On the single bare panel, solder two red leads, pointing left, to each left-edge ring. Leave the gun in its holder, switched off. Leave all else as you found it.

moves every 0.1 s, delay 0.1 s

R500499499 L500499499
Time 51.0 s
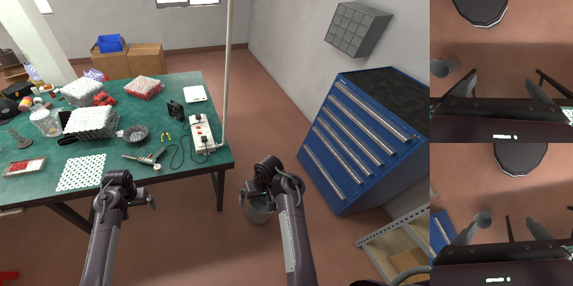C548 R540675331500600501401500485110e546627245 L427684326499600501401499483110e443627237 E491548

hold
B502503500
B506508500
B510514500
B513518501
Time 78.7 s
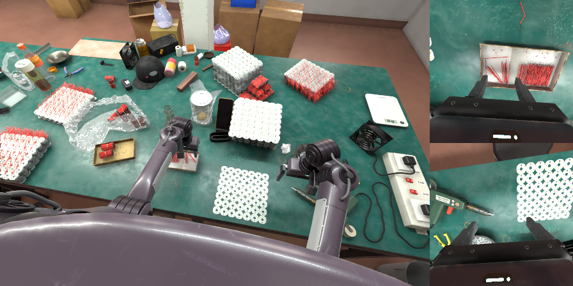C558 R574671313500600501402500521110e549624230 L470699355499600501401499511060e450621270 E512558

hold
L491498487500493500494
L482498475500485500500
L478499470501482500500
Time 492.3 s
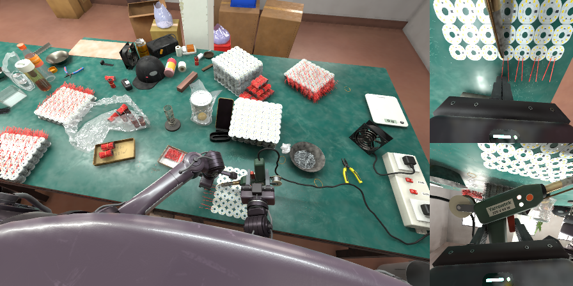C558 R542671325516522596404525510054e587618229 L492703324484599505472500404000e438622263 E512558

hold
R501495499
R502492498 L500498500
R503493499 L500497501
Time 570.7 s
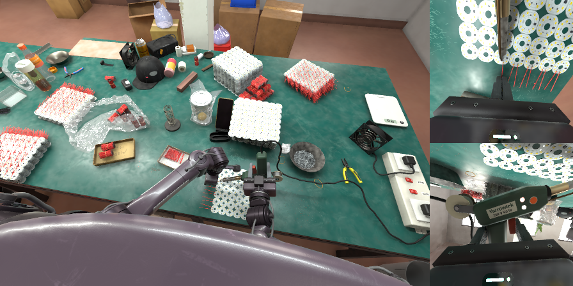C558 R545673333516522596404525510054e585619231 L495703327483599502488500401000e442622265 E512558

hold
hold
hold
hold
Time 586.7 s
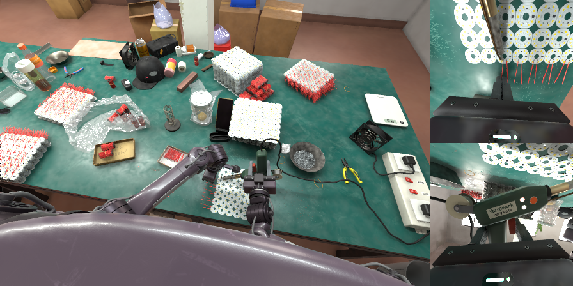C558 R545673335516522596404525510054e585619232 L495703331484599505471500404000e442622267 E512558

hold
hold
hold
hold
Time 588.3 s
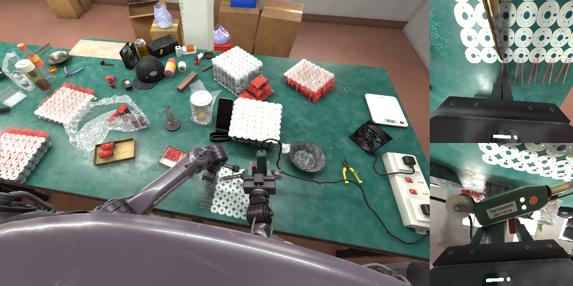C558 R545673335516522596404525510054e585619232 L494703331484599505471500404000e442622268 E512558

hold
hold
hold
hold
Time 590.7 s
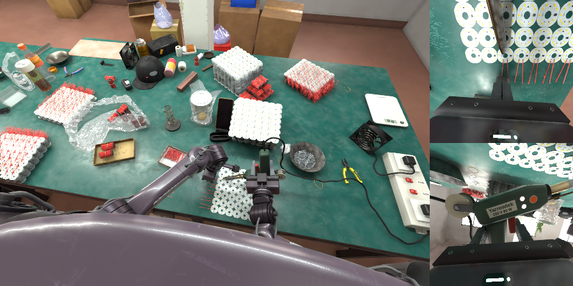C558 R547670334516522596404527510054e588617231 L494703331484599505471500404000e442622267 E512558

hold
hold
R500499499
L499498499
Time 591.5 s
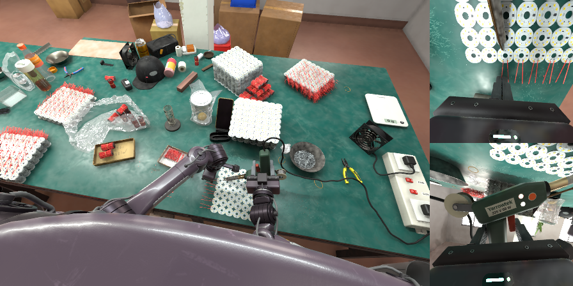C558 R547670334516522596404526510054e588617231 L494702331484599505471500404000e442622267 E512558

hold
hold
hold
hold
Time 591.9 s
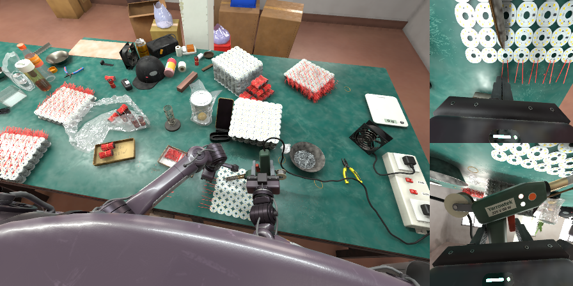C558 R547670334516522596404526510054e588617231 L493702331484599505471500404000e442622267 E512558

hold
hold
hold
hold
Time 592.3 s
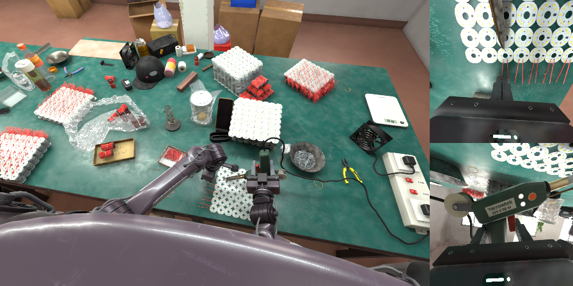C558 R547670334516522596404526510054e588617231 L493702331484599505471500404000e442622267 E512558

hold
hold
hold
hold
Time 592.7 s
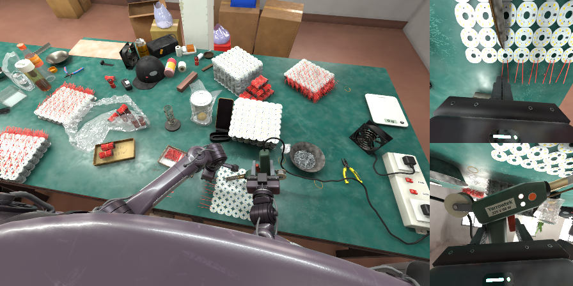C558 R547670334516522596404526510054e588617231 L493702331484598505471500404000e442622267 E512558

hold
hold
hold
hold
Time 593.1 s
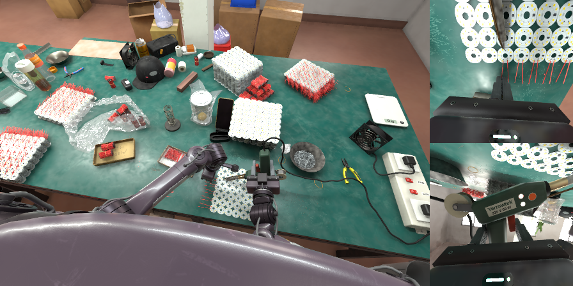C558 R547670334516522596404526510054e588617231 L493702331484598505471500404000e442622267 E512558

hold
hold
hold
hold
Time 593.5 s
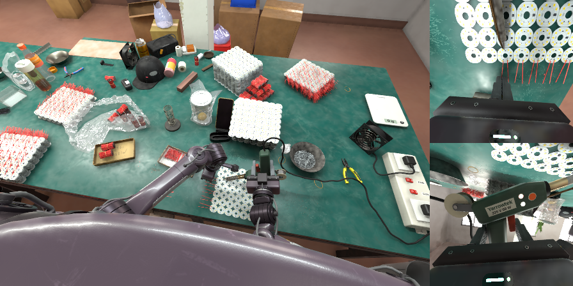C558 R547670334516522596404526510054e588617231 L493702331484598505471500404000e442622267 E512558

hold
hold
hold
hold
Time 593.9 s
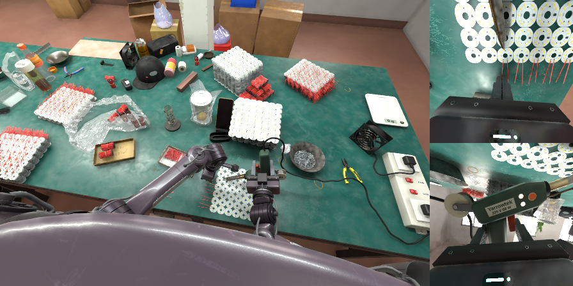C558 R547670334516522596404526510054e588617231 L493702331484598505471500404000e442622267 E512558

hold
hold
hold
hold
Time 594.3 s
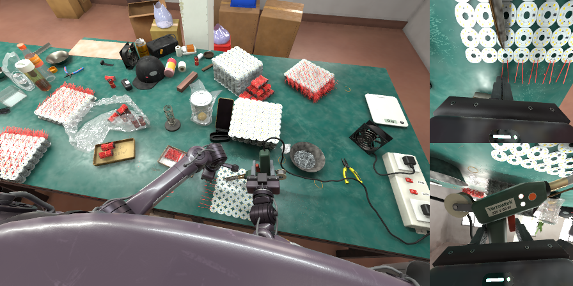C558 R547670334516522596404526510054e588617231 L493702331484598505471500404000e442622267 E512558

hold
hold
hold
hold
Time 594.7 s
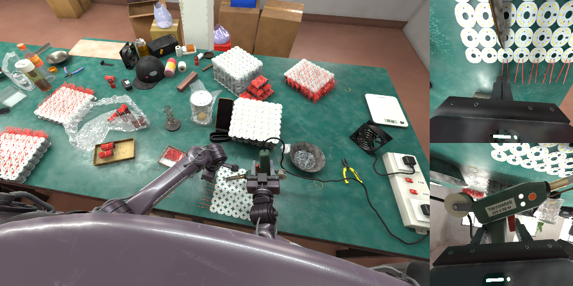C558 R547670334516522596404526510054e588617231 L493702331484598505471500404000e442622267 E512558

hold
hold
hold
hold
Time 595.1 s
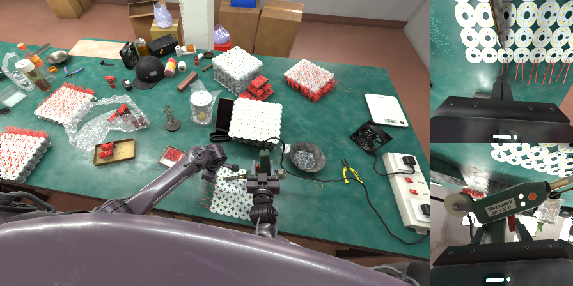C558 R547670334516522596404526510054e588617231 L493702331484598505471500404000e442622267 E512558

hold
hold
hold
hold
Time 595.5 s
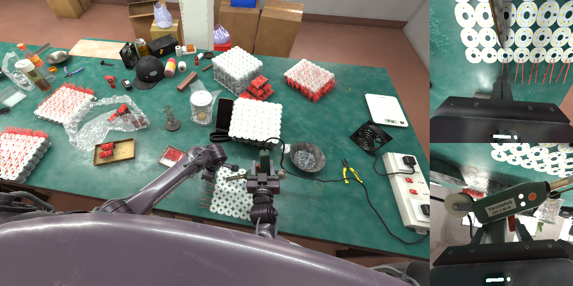C558 R547670334516522596404526510054e588617231 L493702331484598505471500404000e442622267 E512558

hold
hold
hold
R499493499 L502501498
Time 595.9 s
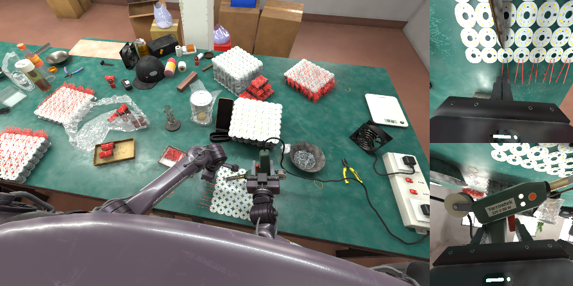C558 R547670334516522596404526510054e588617231 L493702331484598505471500404000e442622267 E512558

R501488499499500499500 L503503497500500500514
R510493497495504504500e512495500 L502503497500500500507
R520502494491507508500
R523506494489509509500
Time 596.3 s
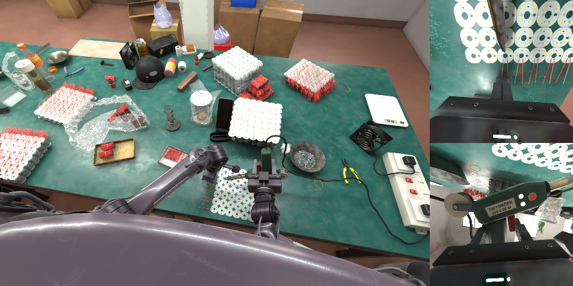C558 R550668334518526595404524512054e591616230 L494703331483598505471500404000e442622267 E512558

R524508493489509509500 L500499499
R523509491489509509500 L499494500
R521509488488509509500 L496490499
R520509488488509509500 L485489495
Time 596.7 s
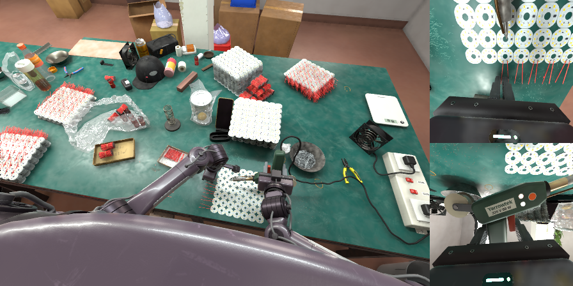C558 R560672331526545586403513522054e597613227 L494702331484599505471500404005e442622267 E512558

R520509488489509509500 L472490491
R518510487489509509500e513490493 L463495487499499498500
R517510487489509509500 L457500485499497497500
R516511487488509509500 L456502484499497496500e479499473
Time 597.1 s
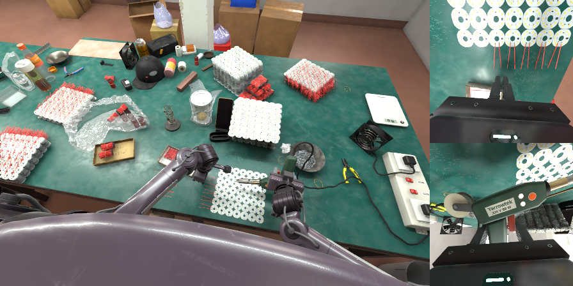C558 R569677326529563572406504534054e602609223 L484698328485599505472500404005e435623259 E512558

R514512484488508509500 L457503483499497496500
R515512483489509509500 L458502484499497496500
R514512481489509509500 L459501485499497496500
R512512480488509510500 L458500486499497496500
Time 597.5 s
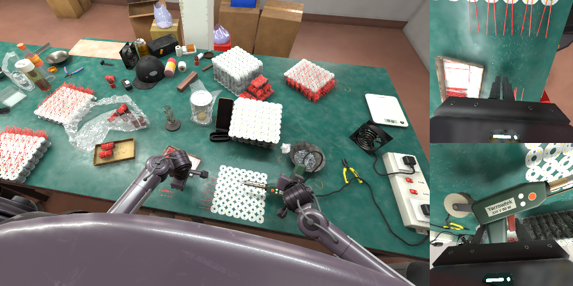C558 R577683320528579555412498547054e604607216 L465700321491600503476500403005e427622245 E512558

R511512479488509510500 L457501486499497497500
R511512478488509509500 L457502486499497497500e497497483
R511512478488509509500e471515490 L460503487499497496500e498497487
R510513478488509509500 L470504490
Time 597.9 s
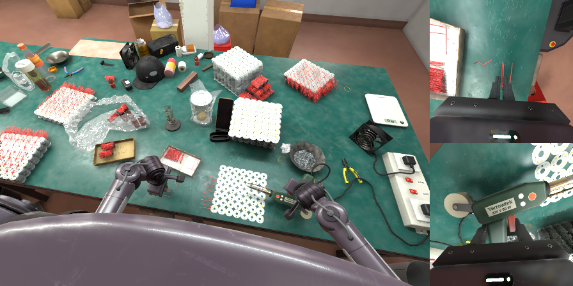C558 R583690311521591536420495560054e595612208 L446700315497600501481500402005e426621235 E512558

R509513478488509509500 L482506494
R508513478488509509500 L491506497
R507514477488509510500 L496506498
R506512477488509510500 L499504499
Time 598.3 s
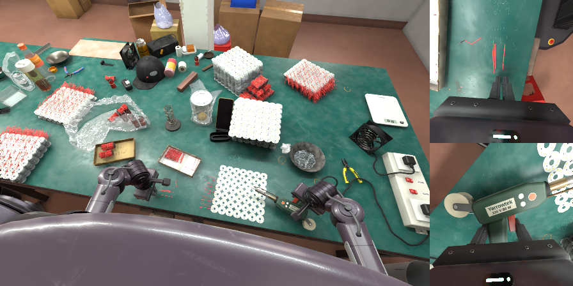C558 R587696301512598516430496571054e581619207 L437703312499600500482500402005e424619232 E512558

R504510478489508509500 L500502499
R500510487493505505500
R499511496
R500508500
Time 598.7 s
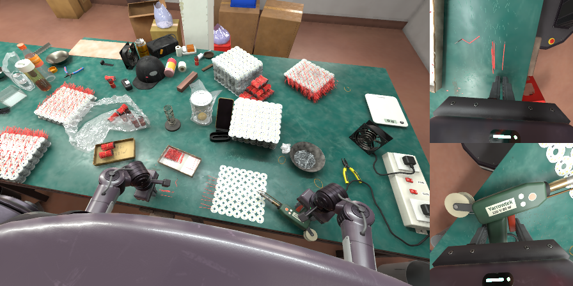C558 R589702292500600501439499579054e569623212 L437704312499600500482500402005e423619233 E512558

R501506500500500501514
R500502500500500501513
R500500499
hold
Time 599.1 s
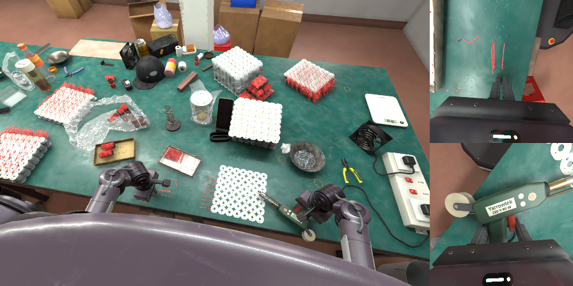C558 R589705293500600500439500579054e571622213 L437704312499600500482500402005e423619233 E512558

hold
hold
hold
hold
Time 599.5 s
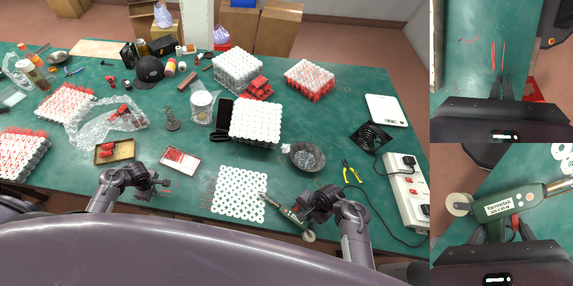C558 R589705293500600500439500579067e570622213 L437704312499600500482500402005e423619233 E512558

hold
hold
R500499499500500500466
hold
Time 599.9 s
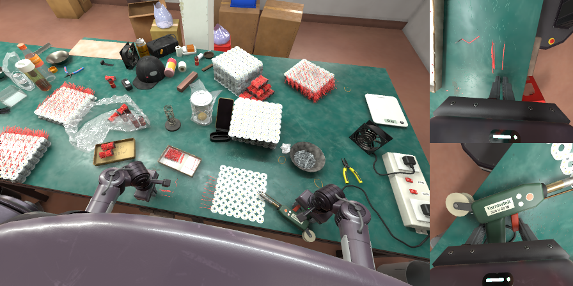C558 R589705293500600500439500579067e570622213 L437704312499600500482500402005e423619233 E512558

hold
hold
hold
hold
